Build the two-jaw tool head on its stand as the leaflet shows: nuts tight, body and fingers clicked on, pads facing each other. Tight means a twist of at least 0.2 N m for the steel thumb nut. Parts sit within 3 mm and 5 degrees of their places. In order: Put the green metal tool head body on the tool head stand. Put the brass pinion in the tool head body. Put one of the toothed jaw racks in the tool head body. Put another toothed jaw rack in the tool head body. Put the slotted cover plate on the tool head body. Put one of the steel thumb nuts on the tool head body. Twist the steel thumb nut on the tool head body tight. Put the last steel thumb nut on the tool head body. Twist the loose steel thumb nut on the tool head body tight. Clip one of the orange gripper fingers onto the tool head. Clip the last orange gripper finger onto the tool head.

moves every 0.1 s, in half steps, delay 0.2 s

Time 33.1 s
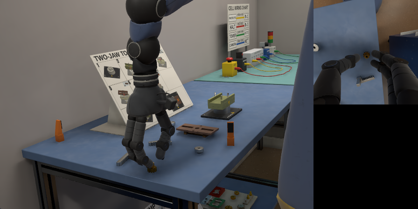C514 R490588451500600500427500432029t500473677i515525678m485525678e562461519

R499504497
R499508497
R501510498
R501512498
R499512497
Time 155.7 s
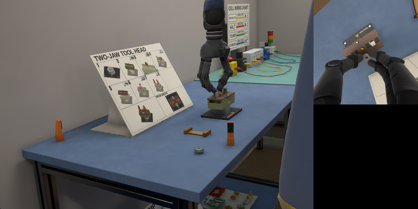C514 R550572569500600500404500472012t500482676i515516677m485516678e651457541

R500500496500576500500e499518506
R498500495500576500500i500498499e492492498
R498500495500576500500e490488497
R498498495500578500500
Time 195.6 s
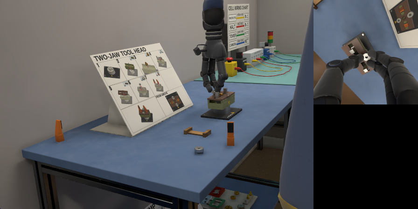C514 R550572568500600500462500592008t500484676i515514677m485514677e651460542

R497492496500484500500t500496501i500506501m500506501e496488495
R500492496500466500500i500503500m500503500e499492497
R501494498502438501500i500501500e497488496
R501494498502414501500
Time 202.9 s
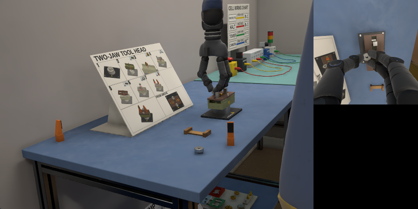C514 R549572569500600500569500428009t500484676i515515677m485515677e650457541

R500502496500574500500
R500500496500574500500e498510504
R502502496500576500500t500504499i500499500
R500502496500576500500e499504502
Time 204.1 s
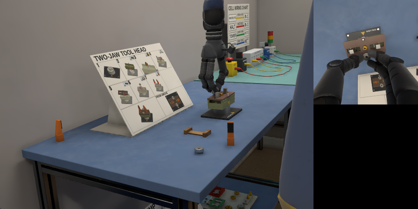C514 R550572570500600500421500439008t500484676i515515677m485515677e651458541

R498502495500574500500e495492497
R498502495500576500500
R498504495499576502500e505522507
R498502495499576502500e499504502
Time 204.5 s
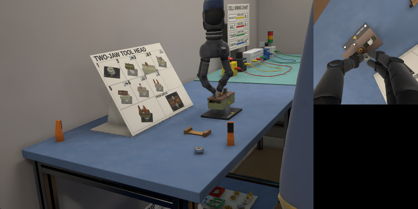C514 R550572569501600501401501490008t500484676i515514677m485515677e651456541

R496502494500574500500e492492498
R496502495500574500500
R496504495500576500500e502516505
R497504496500576500500
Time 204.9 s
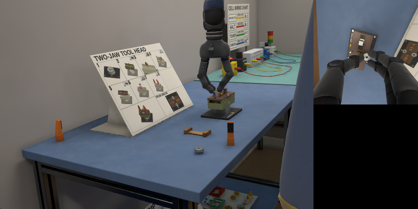C514 R550572569500600500410500545008t500484676i515514677m485515677e651456541

R497502496500572500500
R497504496502558501500e504520506
R497504496502542501500
R497502496500524500500
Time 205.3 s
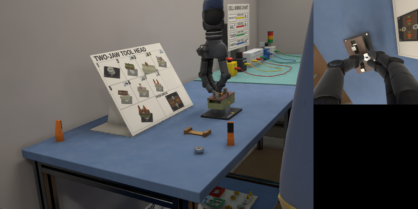C514 R550572568501600500447501585008t500484676i515514677m485515677e651459542

hold
hold
hold
hold
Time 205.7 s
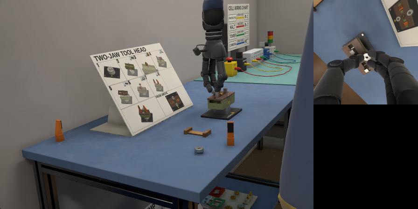C514 R550572568501600500466500594008t500485676i515515677m485515677e651460542

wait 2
R499500497t500502499m500499500
R498498499t500499499i500502500m500501500
R498496499t500496501i500504501m500504501e499492497
R499492497502498501500t500495501i500505501e498484495
R499490497502484501500t500495501i500505501m500505501e500486496
R500492496500466500500i500502500m500502500e497488496
R500494496500438500500t500499500i500501500e496486495
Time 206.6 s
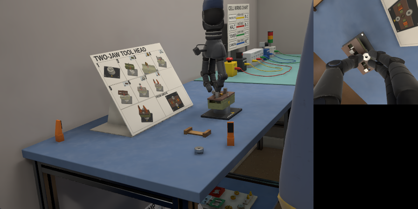C514 R550572568500600500465500594012t500482676i515517677m485517677e651458541

R499494497500414500500
R501496498500404500500
R500496500500402500500e492482494
R500498500500402500500
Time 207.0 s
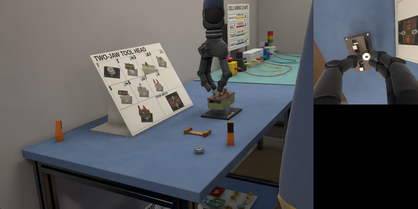C514 R550571568500600500429500570018t500479677i515520678m485519678e651454540

R501496498500402500500e488478492
R501498498500402500500
R498496499500400500500
R498498499500402500500e484478492
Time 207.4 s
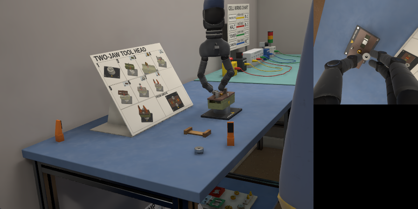C514 R550571569500600500400500504018t500479677i515520678m485519678e649450538

R498496499501402498500
R498494499502402501500
R496496498500400500500e485478490
R500496500500402500500
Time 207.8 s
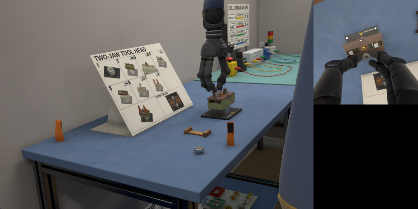C514 R550571569500600500424500435018t500479677i515520678m485519678e646444536

R496496498500402500500e480474487
R497498496500402500500
R497496496502402501500
R499498497502402501500e480476487
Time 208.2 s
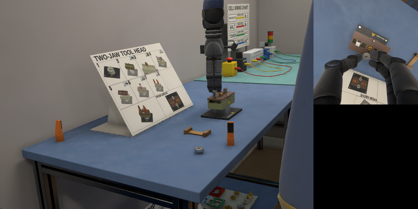C514 R549571570500600500488500401018t500479677i515520678m485519678e643438533

R497498496500400500500
R496496495500398500500
R497496496500400500500e475474483
R500496496500402500500e480480487
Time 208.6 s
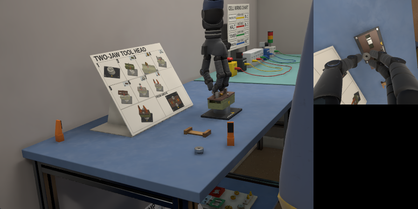C514 R549571569500600500559500419018t500479677i515520678m485519678e639431530

R501496494500404500500e492496498
R500498496500406500500e500506504
R500498496500406500500e500506504
R500496496500406500500e501506503
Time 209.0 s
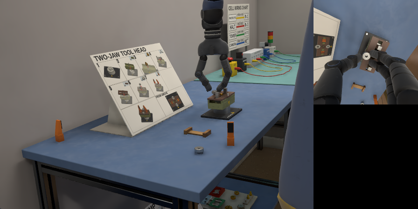C514 R549571569500600500598500481018t500479677i515520678m485519678e635427527

R498496495500406500500e501504503
R500496496500406500500e500506504
R500496496500406500500e500506504
R502498496500412500500e502508505
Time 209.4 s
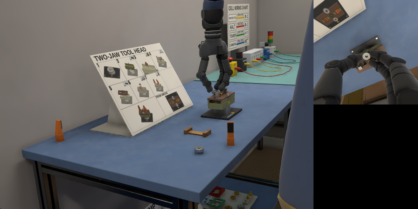C514 R549571568500600500587500549018t500479677i515520678m485519678e635427526

R501500498500432500500e506516510
R499502497500456500500e511526517
R499504497500478500500e511530519
R499504497
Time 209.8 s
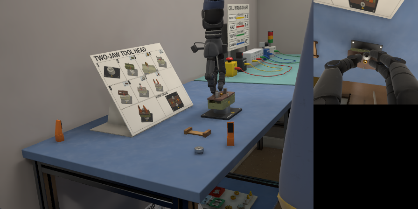C514 R549571568500600500541500591018t500479677i515520678m485519678e636427527

R500502496e503518511
hold
hold
hold
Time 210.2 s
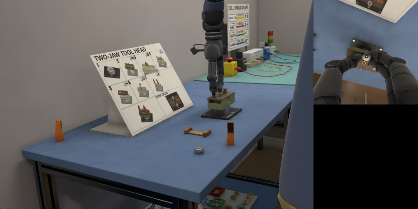C514 R549573568500600500532500595018t500479677i515520678m485519678e639431529

hold
hold
R499498497
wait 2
Rt500501500
Rt500505500i500496500m500496500
hold
Rt500505500i500495500m500496500
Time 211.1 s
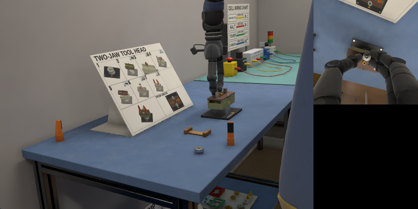C514 R549573568500600500532500595018t500479677i515520678m485519678e639432530

Rt500502499i500499500m500499500
Rt500504498i500498499m500498499
Rt500505497i500497498m500497498
Rt500506498i500496499m500496499
Ri500496499m500496499
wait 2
R499498497500502500500
R499498497500516500500e511526514
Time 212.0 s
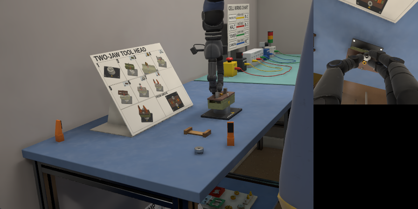C514 R549573568500600500532500595011t500483676i515516678m485516678e639432530

R499498497500530500500e523546525
R498500499500542500500e530564533
R498502499500548500500e531574536
R499502497500550500500e527570532
